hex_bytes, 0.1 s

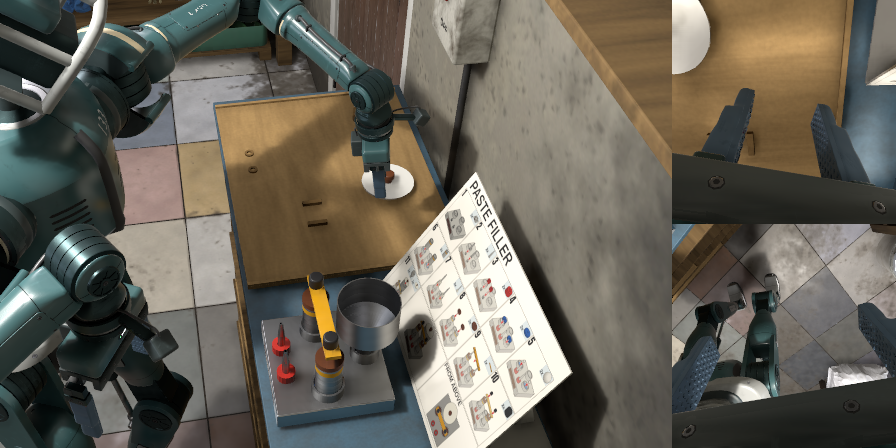R -227 838 567, 0 100 0, -30 0 -95, 110. L 117 1074 1188, 14 99 0, -4 0 -100, 46. Base. Camera 1227, 2 71 71, 100 -3 0

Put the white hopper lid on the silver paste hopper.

80080080080080080000080C6E585480981F7DC945800800800
